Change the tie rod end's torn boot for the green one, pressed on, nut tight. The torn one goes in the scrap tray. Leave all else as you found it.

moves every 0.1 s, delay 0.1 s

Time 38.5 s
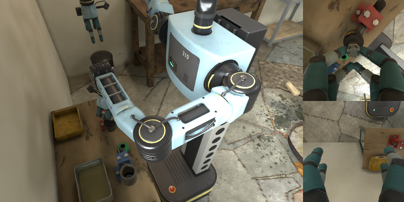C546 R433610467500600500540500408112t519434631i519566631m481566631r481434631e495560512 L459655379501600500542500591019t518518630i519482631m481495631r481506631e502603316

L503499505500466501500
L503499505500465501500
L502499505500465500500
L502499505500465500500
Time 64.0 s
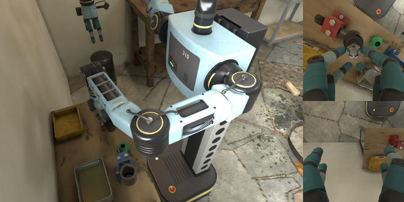C546 R433610467500600500540500408112t519434631i519566631m481566631r481434631e495559512 L452655377501600500580499440027t519522631i519478631m481491631r481514631e501599318

Li500501500m500503500r500501500
Lt500494498i500510497m500507496r500491497
Lt500488496i500519493m500514492r500482493
Lt500485495i500524490m500519489r500478490
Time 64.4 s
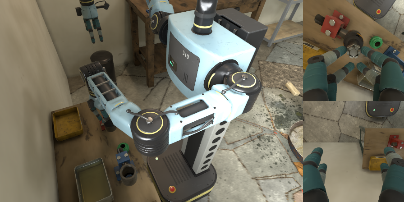C546 R433610467500600500540500408112t519434631i519566631m481566631r481434631e495559512 L452655377501600500580499440023t519520630i519481631m481497629r481510629e501599318

Lm500516491
Lt500486495
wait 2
L502499499500496501500
L503499499500492501500
L503499498500486500500
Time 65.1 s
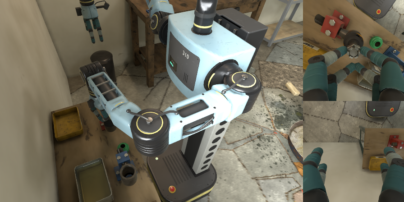C546 R433610467500600500540500408112t519434631i519566631m481566631r481434631e495559512 L452655377500600500581500441022t519519630i519481631m481498628r481509629e501599318

L504499498500481500500
L505499498500476500500
L506499498500471500500
L507499498500468500500
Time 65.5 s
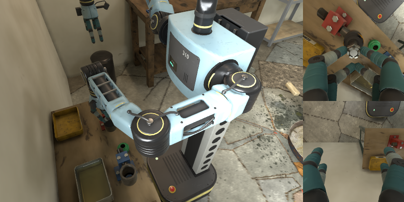C546 R433610467500600500540500408112t519434631i519566631m481566631r481434631e495559512 L453655377500600500590500457021t519519630i519481631m481498628r481509629e501599317

L507499497500466500500
L508499498500465500500
L508499498500465500500
L508499499500465500500
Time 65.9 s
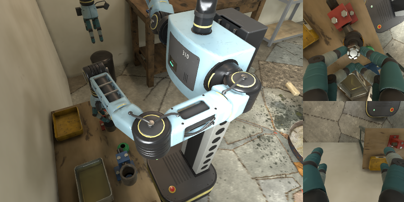C546 R433610467500600500540500408112t519434631i519566631m481566631r481434631e495559512 L455655377500600500600500497020t519518630i519481631m481498628r481509629e502600316

L508500500500466500500
L508500501500466500500
L507499502500466500500
L507499503500466500500
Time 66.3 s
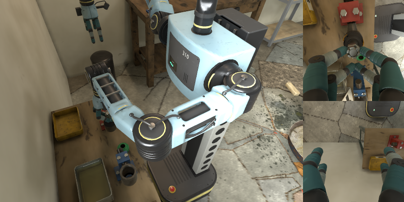C546 R433610466500600500540500408112t519434631i519566631m481566631r481434631e495559512 L456655377500600500593500536019t519517630i519482631m481498628r481509629e502600315

L507499503500466500500
L506499503500465500500
L506499503500465500500
L506499504500465500500
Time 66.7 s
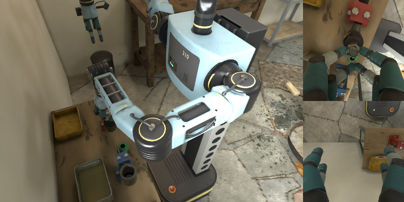C546 R433610466500600500540500408112t519434631i519566631m481566631r481434631e495559512 L458655377500600499576500565019t519517630i519482631m481498628r481509629e502601315

L505499504500466500500e499506503
L504499504500466500500
L504499504500466501500
L504499504500466501500
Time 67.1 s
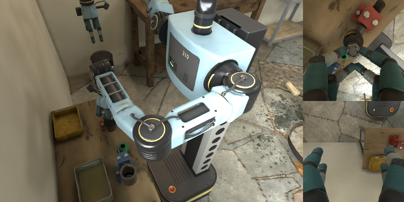C546 R433610467500600500540500408112t519434631i519566631m481566631r481434631e495560512 L459655379501600499546500589019t519517630i519482631m481498628r481509629e502602316

L503499504500466500500
L502499505500465500500
L502498505500465500500
L501498505500465501500
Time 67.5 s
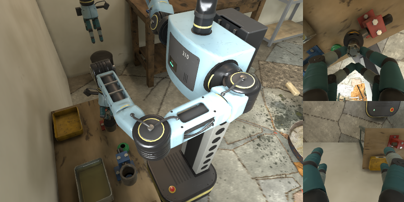C546 R433610467500600500540500408112t519434631i519566631m481566631r481434631e495560512 L459655380501600500509500600019t519517630i519482630m481498628r481509629e502603317

L501498505500466501500
L500498505500466501500
L500498504500466500500
L499498504500465500500
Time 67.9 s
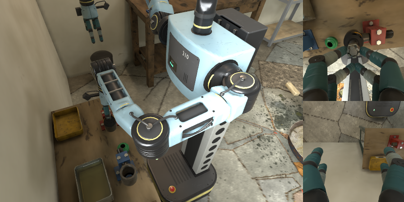C546 R433610467500600500540500408112t519434631i519566631m481566631r481434631e495560512 L459655382500600499466501594019t519517630i519482630m481498628r481509629e501604319

L499499504500465500500
L499499504500465501500
L498498504500466501500
L498498503500466501500
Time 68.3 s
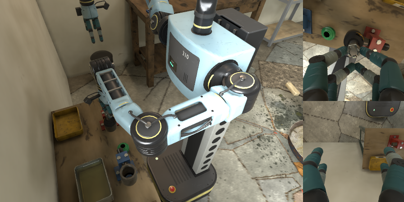C546 R433610467500600500540500408112t519434631i519566631m481566631r481434631e495560512 L458655384501600500436501577019t519518630i519482630m481498628r481509629e500604320

L498499503500465500500
L497499503500465500500
L497499502500465500500
L496499501500466501500
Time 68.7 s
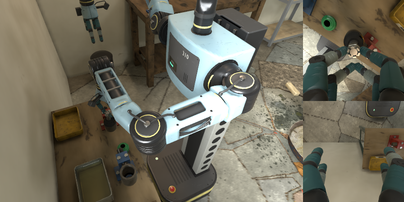C546 R433610467500600500540500408112t519434631i519566631m481566631r481434631e495560512 L457655385501600500409501542019t519518630i519483630m481498628r481509629e500605322

L496499501500466501500
L496498500500466501500
L496498500500465500500
L496498499500465500500
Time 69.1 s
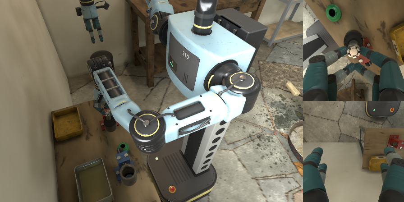C546 R433610467500600500540500408112t519434631i519566631m481566631r481434631e495560512 L455655385500600500400500510019t519518630i519483630m481498628r481509629e499605323

L496498499500465500500e499505505
L497498498499466500500
L497498498499466500500
L497498497499466500500
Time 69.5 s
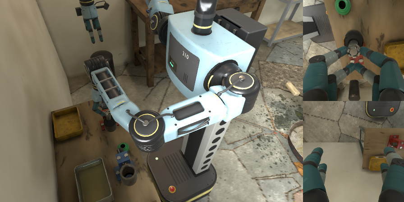C546 R433610466500600500540500408112t519434631i519566631m481566631r481434631e495560512 L454655385501600500404501471019t519518630i519483630m481498628r481509629e499607324

L497498497500465500500
L497498497500465500500
L498498496500465501500
L498498496500466501500
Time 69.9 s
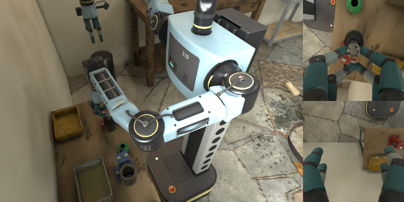C546 R433610467500600500540500408112t519434631i519566631m481566631r481434631e495560512 L452655384501600500423501437019t518518630i519483630m481498628r481509629e499608325

L499498496500466500500
L499498495500466500500
L500499495500465500500
L500499494499465500500
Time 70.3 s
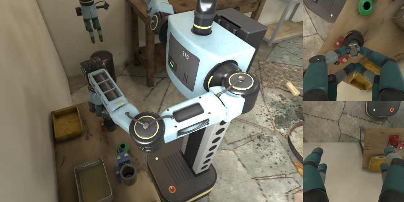C546 R433610466500600500540500408112t519434631i519566631m481566631r481434631e495560512 L451655383500600500456500410019t518518630i519483630m481498628r481509629e499609324

L501498494499466500500
L501498495500469500500
L502498495500473500500
L502498496500479500500
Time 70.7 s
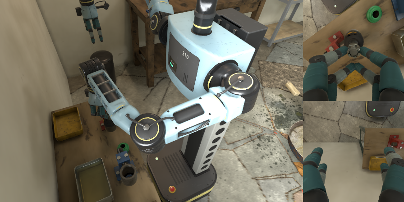C546 R433610467500600500540500408112t519434631i519566631m481566631r481434631e495560512 L450655381500600500492500400019t518518630i519483630m481498628r481509629e500610323

L503498497500484500500
hold
hold
hold
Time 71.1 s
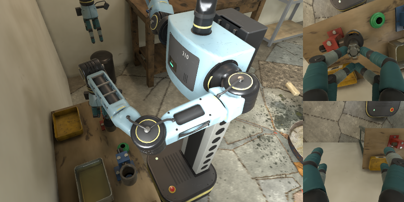C546 R433610467500600500540500408112t519434631i519566631m481566631r481434631e495560512 L450655380500600500509500400019t518518630i519483630m481498628r481509629e500610323

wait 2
Lt500494498i500511496m500508496r500491496
L502498500500500500500t500501500i500499500m500501500r500501500
Lt500502500i500498500m500498500r500502500
Lt500504500i500496500m500496500r500504500
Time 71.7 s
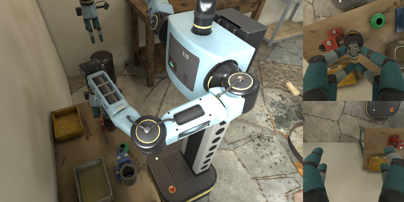C546 R433610467500600500540500408112t519434631i519566631m481566631r481434631e495560512 L450654380500600500510500401021t518519630i519481631m481497629r481510629e500610323

Lt500510501i500490500m500483501r500513501
Lt500511501m500479502r500514501
Lt500505500i500495500m500481501r500512501
Lm500488501r500507501
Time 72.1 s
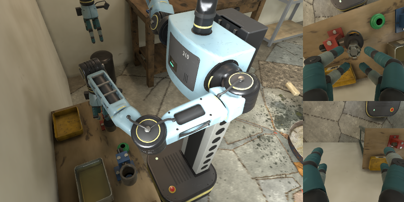C546 R433610467500600500540500408112t519434631i519566631m481566631r481434631e495560512 L451654381500600500510500401040t518529631i519473631m481482630r481522630e500610323

Lt500498500
hold
Lr500502500
Lm500499500
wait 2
L501500500500506500500
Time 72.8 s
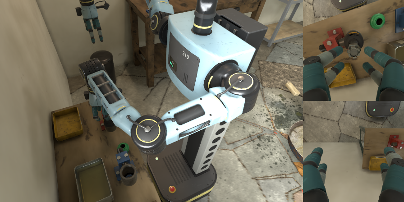C546 R433610467500600500540500408112t519434631i519566631m481566631r481434631e495560512 L451654381500600500510500401038t518528631i519473631m481473631r481528631e500610323

L501500502500513500500
L501500503500524500500
L502500505500533500500
L503500506500543500500
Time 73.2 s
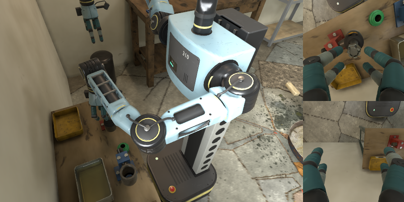C546 R433610467500600500540500408112t519434631i519566631m481566631r481434631e495560512 L450654382500600500488500401038t518528631i519473631m481473631r481528631e500609324

L504499507500551500500
L506499507500557500500
L508499507500559500500
L509500506501560500500
